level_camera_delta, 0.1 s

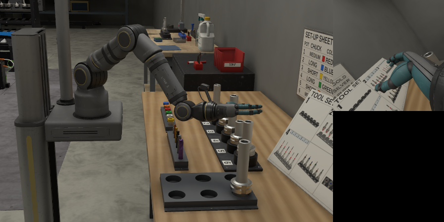R 278 369 1221, 96 -1 26, 26 -15 -95, 66, tips 13 0 104, 20 79 105, 6 78 106. Base. Camera 616, 1 30 95, 100 -2 0

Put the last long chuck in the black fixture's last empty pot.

R491507437501501501501t500500500i500500500
